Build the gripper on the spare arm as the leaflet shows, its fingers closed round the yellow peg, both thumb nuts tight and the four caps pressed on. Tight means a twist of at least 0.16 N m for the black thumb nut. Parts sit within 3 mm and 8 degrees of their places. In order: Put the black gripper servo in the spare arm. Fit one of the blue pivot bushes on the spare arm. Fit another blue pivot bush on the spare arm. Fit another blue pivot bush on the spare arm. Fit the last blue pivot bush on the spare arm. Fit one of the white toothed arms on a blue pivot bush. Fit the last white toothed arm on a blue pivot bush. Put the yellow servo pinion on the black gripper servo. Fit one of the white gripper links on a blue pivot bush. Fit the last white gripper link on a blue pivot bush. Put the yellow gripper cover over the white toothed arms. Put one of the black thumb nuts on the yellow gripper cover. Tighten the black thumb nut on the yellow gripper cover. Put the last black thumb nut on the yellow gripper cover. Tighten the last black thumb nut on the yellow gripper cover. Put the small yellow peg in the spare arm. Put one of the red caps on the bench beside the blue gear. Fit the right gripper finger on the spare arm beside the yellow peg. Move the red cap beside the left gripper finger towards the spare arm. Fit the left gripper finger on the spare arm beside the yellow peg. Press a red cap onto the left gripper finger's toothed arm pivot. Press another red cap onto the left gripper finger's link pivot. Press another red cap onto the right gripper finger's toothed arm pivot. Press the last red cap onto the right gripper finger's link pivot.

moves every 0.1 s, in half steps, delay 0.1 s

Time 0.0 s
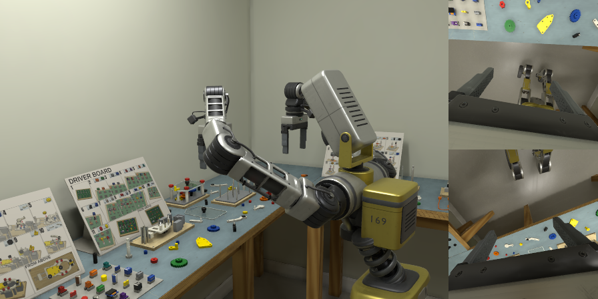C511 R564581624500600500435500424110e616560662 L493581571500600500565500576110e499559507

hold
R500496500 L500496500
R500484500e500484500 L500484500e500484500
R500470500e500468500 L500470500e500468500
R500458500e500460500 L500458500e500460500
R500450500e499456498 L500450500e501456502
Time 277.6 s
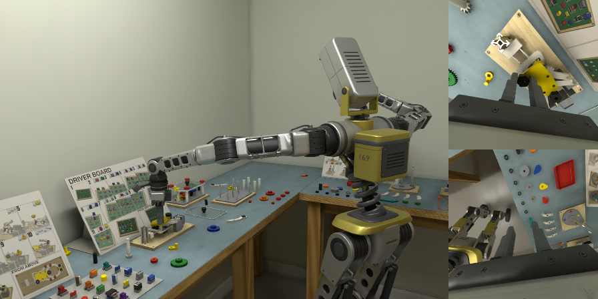C511 R660587741500600500560500580033e720564715 L437647620499600499497501600023e501574591

L502500501500512500500
L502500501500508500500
hold
hold
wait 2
L500500500500502500515
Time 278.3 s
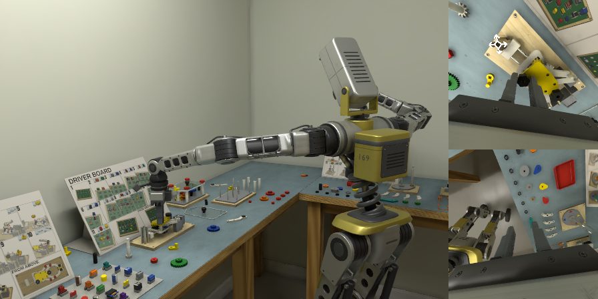C511 R660587741500600500560500580033e720564715 L437647620499600499502501600023e501573591

L500500500500502500510
hold
hold
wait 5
L501498498
hold
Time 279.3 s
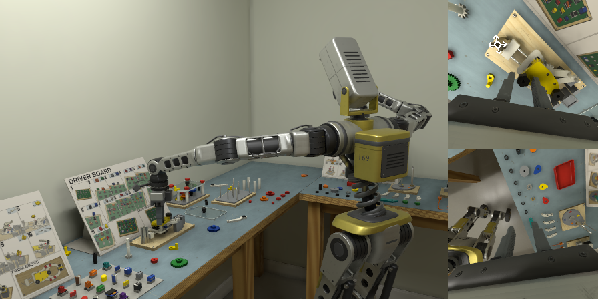C511 R660587741500600500560500580033e720564715 L437647620499600499503501600033e501573591

L500500500
hold
L502498501
L504478499500496500500
L510456501500490500516
L532430503501470498500
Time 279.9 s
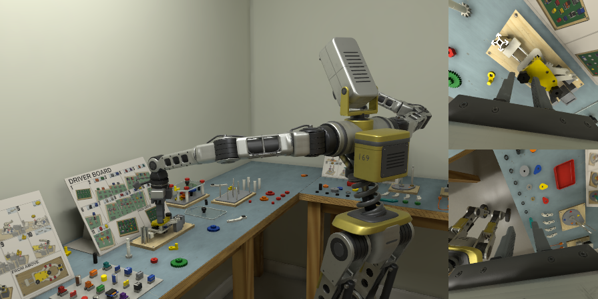C511 R660587741500600500560500580033e720564715 L439642620499600499499501600048e502571588

L557414504501450498500
L577408499500436500500
L588410498501432498500
L579420499501442498500
L564436501501454498500
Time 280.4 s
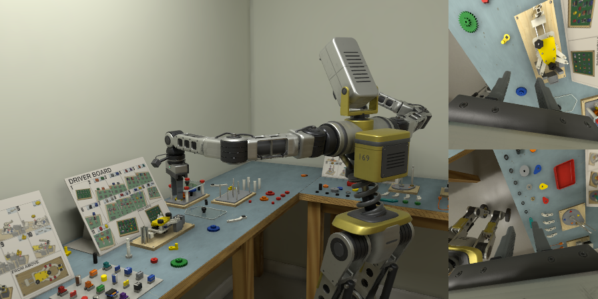C511 R660587740500600500560500580033e720564715 L458618621499600500448500585049e508569569

L545456504501470498500
L528474504499484498500
L514490502
hold
L502500501
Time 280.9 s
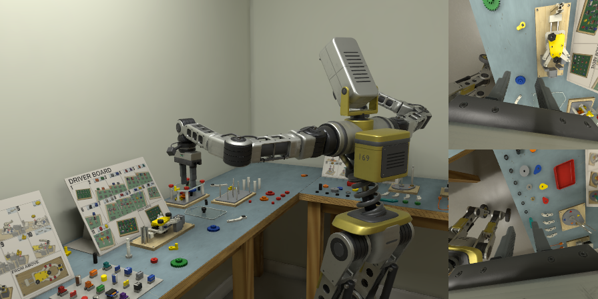C511 R660587741500600500560500580033e720564715 L465611621500600500435500576049e510570566

hold
B501500499
B506500492
B517500479
B529499464
L498502508500500500500 B540498451
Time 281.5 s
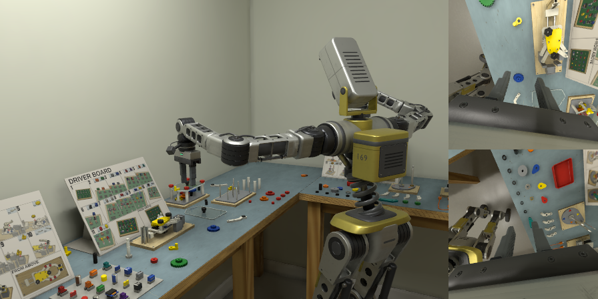C511 R663587743500600500564500577033e722564715 L463611632500600500439500579049e503570580

R501502502 B548497441
B554497434
L501500502 B556497430
B556497430
B554496433
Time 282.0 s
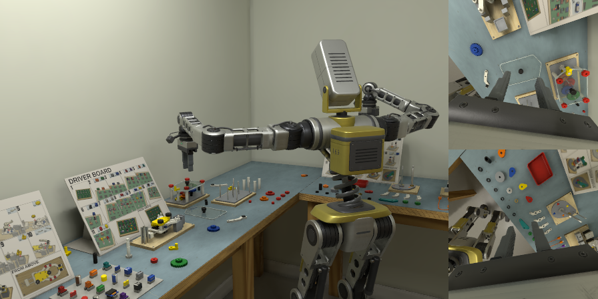C511 R681587757500600500581500559033e731564715 L460612699500600500460500592049e485569640

R502500499 B549497440
B541498449
B531499461
R499498498 L497498495 B520499474
B508499489
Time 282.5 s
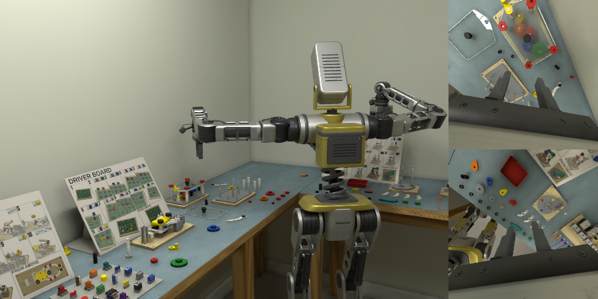C511 R698587766500600500591500542033e738564714 L470612754500600499480501598049e483569684

R498500499 L498498493 B497500494
B488500489
B481501479
R503500497 L504500501 B474501470
B467501462
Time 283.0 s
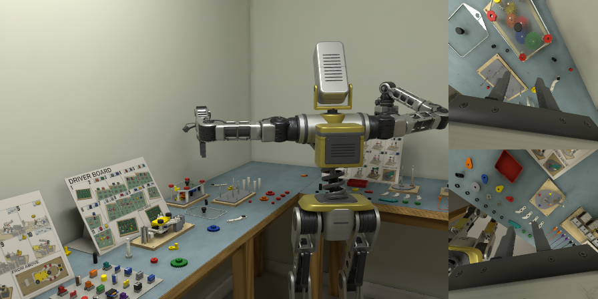C511 R703587756500600500593500537033e740564699 L474611754500600500484500599049e483570684

B460502454
L500498500 B454502446
R501498498 B448503440
B443504435
L501500498 B439504430
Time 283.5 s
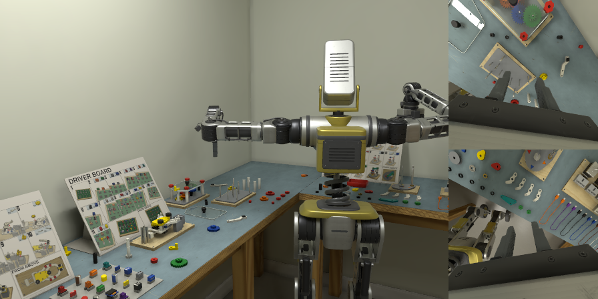C511 R716587711500600500598500518033e741564644 L492611756500600500505500600049e487569685

B436504426
B434505423
L500500500 B432505421
B431505421
B432505421
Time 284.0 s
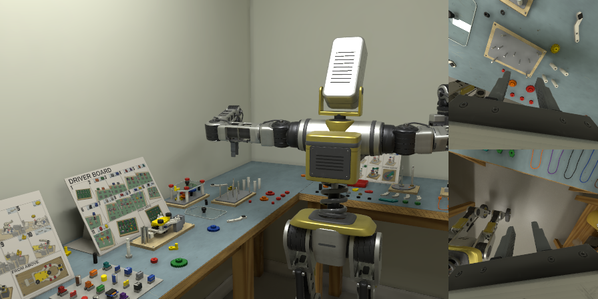C511 R718587643500600500599500488033e722564571 L517611751500600500534500594049e491569685

R498500499 B433505423
B435505425
B438504428
B442504433
B447503439
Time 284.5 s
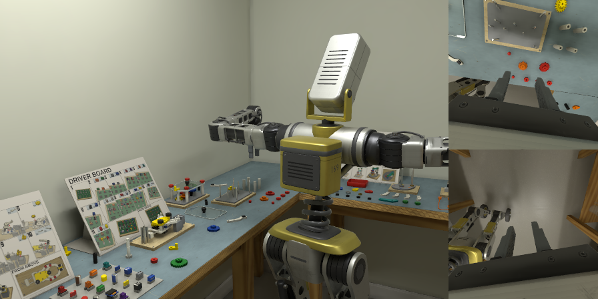C511 R700587577500600500592500460033e684564509 L539611740500600500559500581049e495569684

B452503445
B458502451
R501500502 L499500502 B465501459
B472500467
L499502502 B479500476
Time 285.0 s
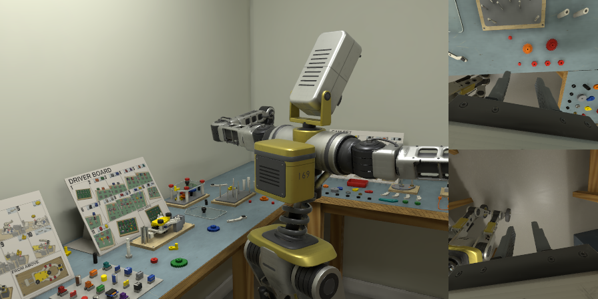C511 R678587539500600500582500443033e653564477 L551611729500600500574500568049e498569682

R501500502 B486500484
R501500504 L498502501
B499500502
B501500510
B500500516
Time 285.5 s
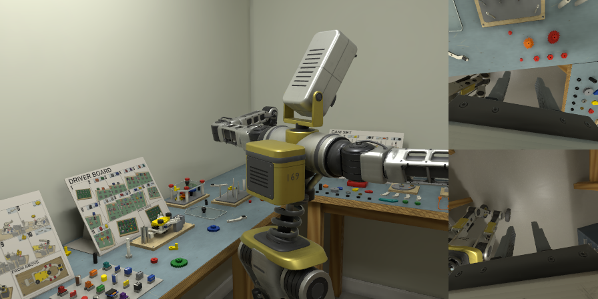C511 R673587534500600500581500441033e648564474 L551612727500600500575500566049e496570681

B500500522
R500500500 L498500499 B500500529
B500500536
B499500542
L498500499 B499500547
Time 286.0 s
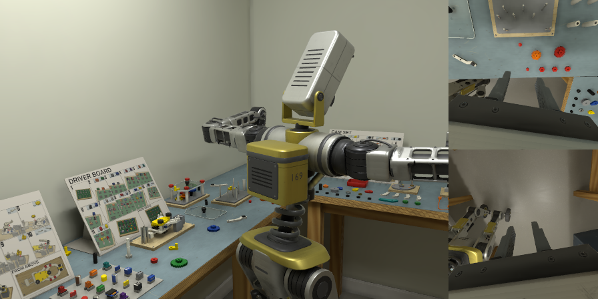C511 R676587547500600500587500450033e659564487 L533611726500600500568500573049e482570673

R499500502 B500500552
B500500558
L499500502 B500500563
L498500499500498500500 B500500567
B500500570
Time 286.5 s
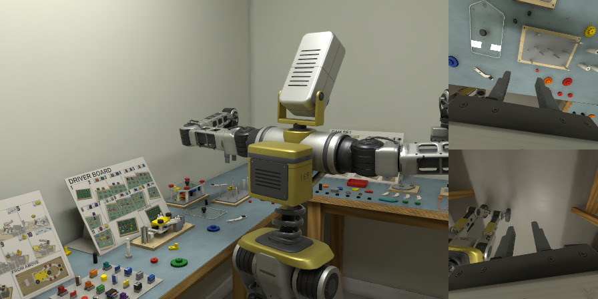C511 R676587575500600500595500470033e673564513 L498611717500600500550500587049e458570654

L500500500 B500500574
B500500577
B500500579
B500500580
B500500581
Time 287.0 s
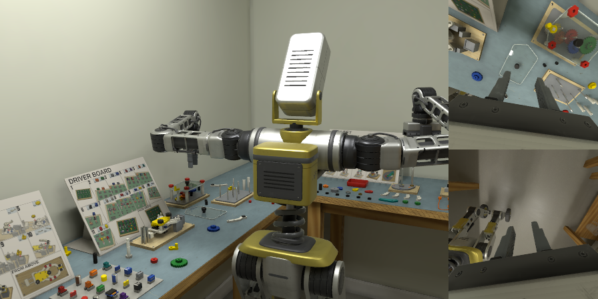C511 R667587610500600500600500499033e683564552 L455611695500600500522500598049e435570622

B500500582
B500500583
B500500582
B500500580
B500500579
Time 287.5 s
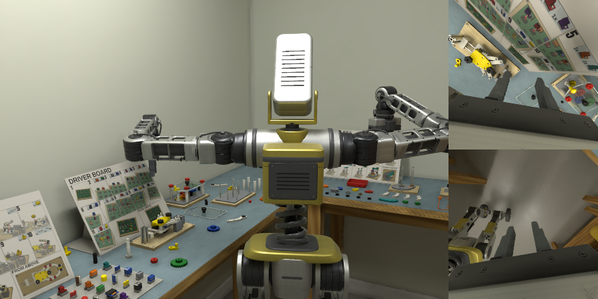C511 R647587644500600500595500531033e680564593 L418611657500600500490500600049e423570583

B500500577
B500500574
B500500570
B500500566
B500500562
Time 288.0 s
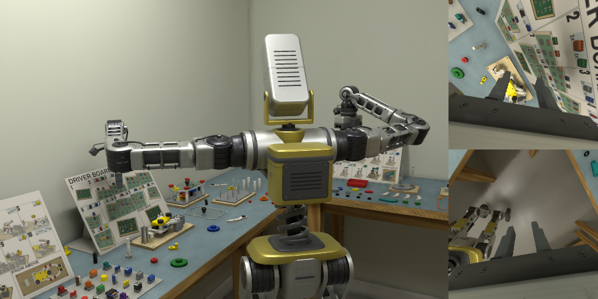C511 R617587669500600500581500559033e666564628 L396611612500600500460500592049e422570546

B500500558
B500500553
B500500547
B500500541
R502500501 L501500502 B500500535
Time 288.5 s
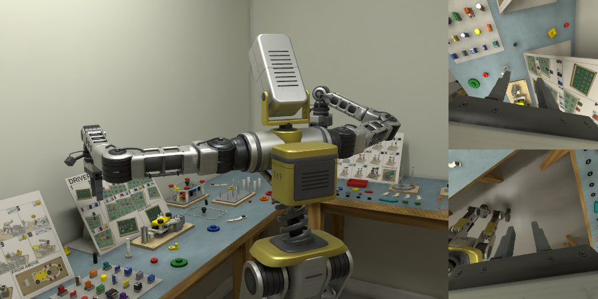C511 R597587679500600500569500572033e651564649 L390611582500600500444500583049e428570521

B500500529
B500500522
B500500515
R502500499 L499500502500502500500 B500500509
hold
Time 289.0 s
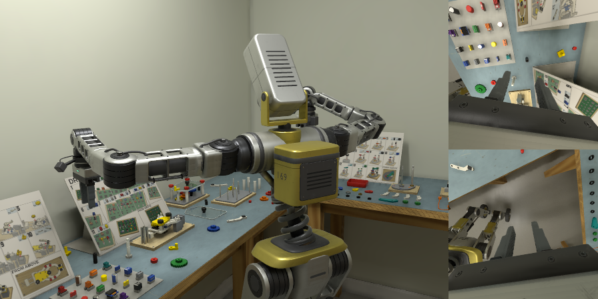C511 R586587683500600500562500578033e645564656 L389611568500600500437500578049e432570511

hold
L499504504504488499500
L498510508511474499500
L497518512516456496500
L498522514520444495500
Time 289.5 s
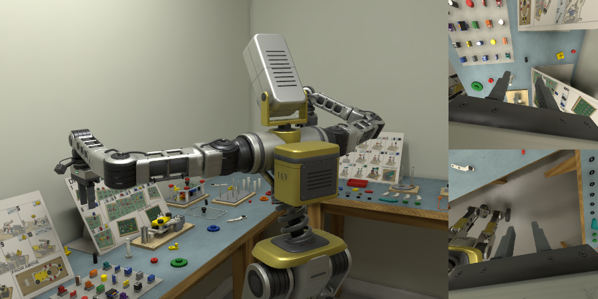C511 R586587683500600500562500578033e645564656 L388614569501600507423496564049e433570510

L494522515524438496500
L491520516526436497500
L489522516524436494500
L489524516524436494500
L489524516524436494500e519510476
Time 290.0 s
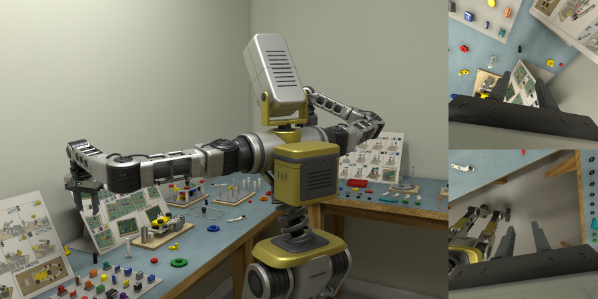C511 R586587683500600500562500578033e645564656 L386620574494596529401492506049e437571504

L488522513524436496500e516514480
L486518513524436496500
L482520514524440496500
L469534522516460496500
L453550533507484498500
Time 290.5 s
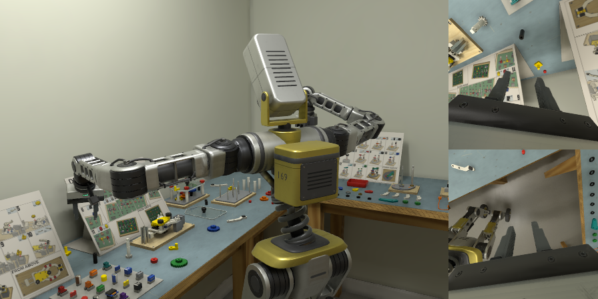C511 R586587683500600500562500579033e645564656 L380627578478589541412500453049e439573501

L441558540502496501500
L435558540
L434560535
L437562530
L449560527
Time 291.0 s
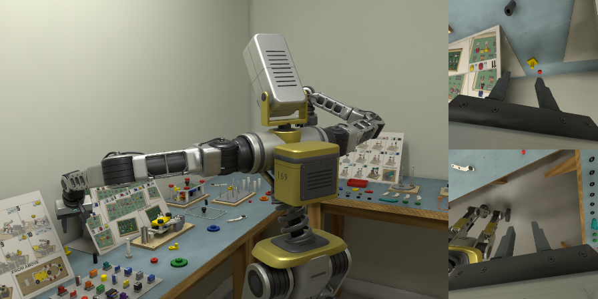C511 R586587683500600500562500579033e645564656 L363644588478588541413501451049e427571522

L462554525
L474542518
L485528510
L493514504
hold
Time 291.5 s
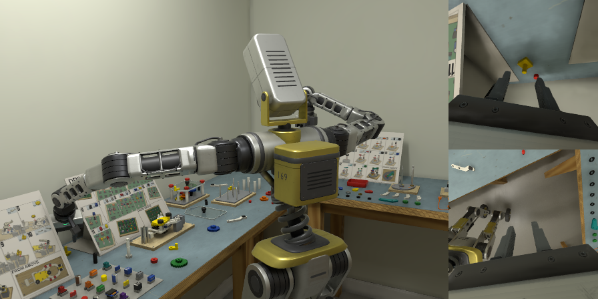C511 R586587683500600500562500578033e645564656 L357654592477588541413500452049e424575534

hold
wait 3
L501500498
hold
hold
hold
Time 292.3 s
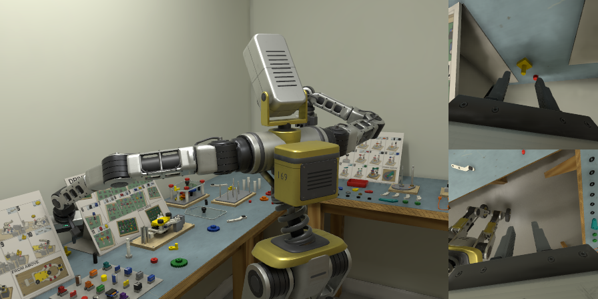C511 R586587683500600500562500579033e645564656 L357654592477588541412500452049e424575534

L500502500
L501508498
L502512499
L502512501
L502510501
L500512500500498500500
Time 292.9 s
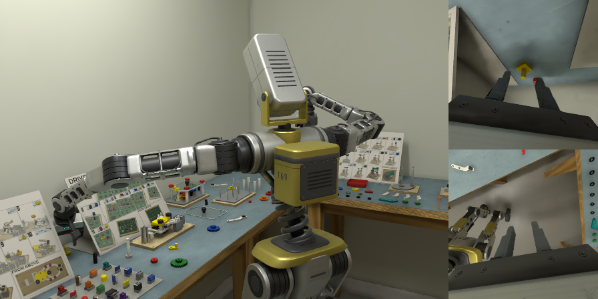C511 R586587683500600500562500579033e645564656 L357657592477588541413500452049e424576535

L500512500
L502512501
L502510499
L501510498
L500510500
